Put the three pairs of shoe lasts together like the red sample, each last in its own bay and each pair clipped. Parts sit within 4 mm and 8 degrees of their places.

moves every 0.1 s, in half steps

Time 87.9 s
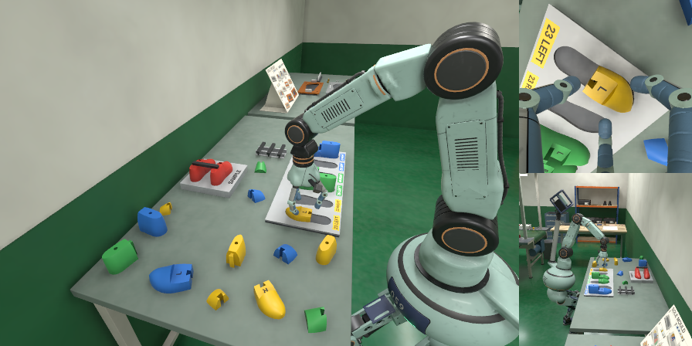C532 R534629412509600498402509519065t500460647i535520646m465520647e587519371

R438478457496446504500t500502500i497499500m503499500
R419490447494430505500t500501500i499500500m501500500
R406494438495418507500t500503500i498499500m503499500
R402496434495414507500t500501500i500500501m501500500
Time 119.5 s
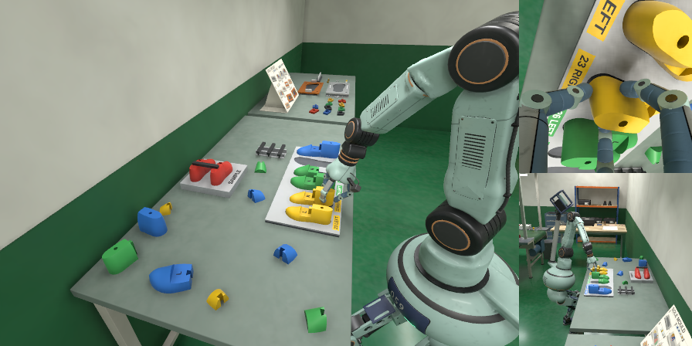C532 R559636430477597507407476529037t500475645i524513646m476513646e597515368

R500510502
R500508502
R500506500
R500504498
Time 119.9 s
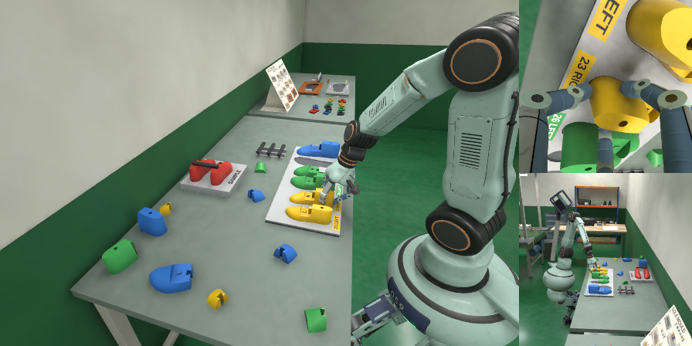C532 R559638430477597507407476529037t500475645i524513646m476513646e596516369

hold
R500502500
hold
hold
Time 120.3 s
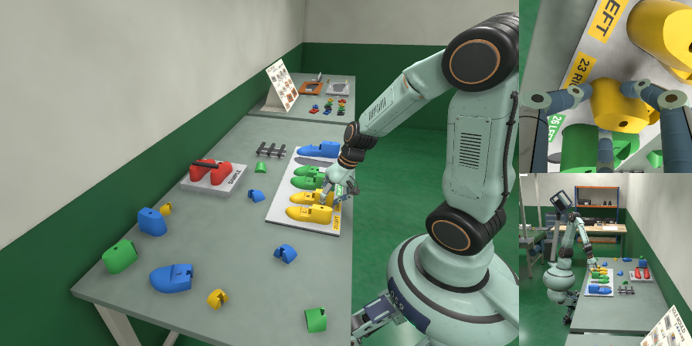C532 R559639430477597507407476529038t500475645i525513646m475514646e596516370

Rt500507497i484494493m516494493
Rt500503499i492498498m508498498
Rt500499500i501500500m499500500
Rt500497500i502501500m498501500
Rt500496500i503502500m496502500
Rt500493501i504503500m495503500
Rt500494501i504504500m496503500
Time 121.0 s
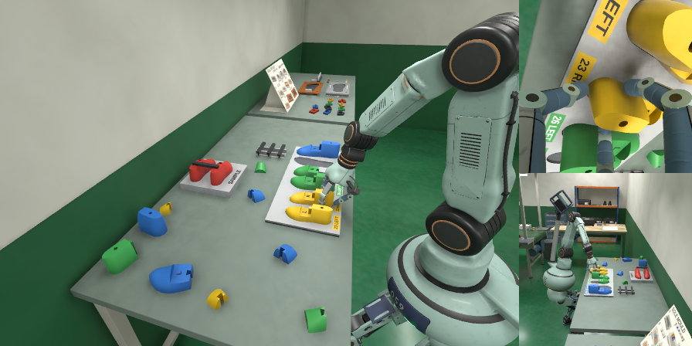C532 R559639430477597507407476529049t500469646i529516646m471516646e596516370

Rt500495501i503502500
hold
R500490500
R500476500
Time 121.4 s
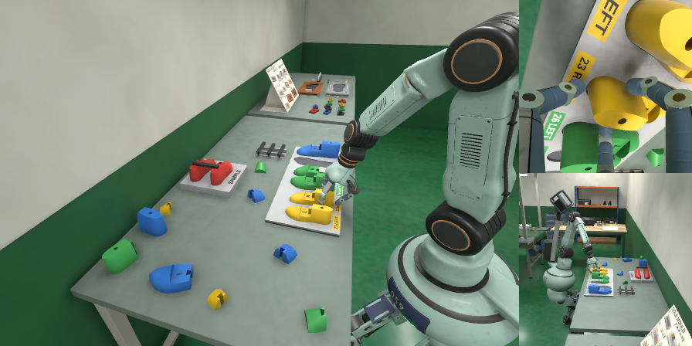C532 R559637430477597507407476529054t500465646i531517646m469517646e597516369

R500456498
R498440496502496500500
R487444485504488498500t500499500
R471460472506476497500i500501500
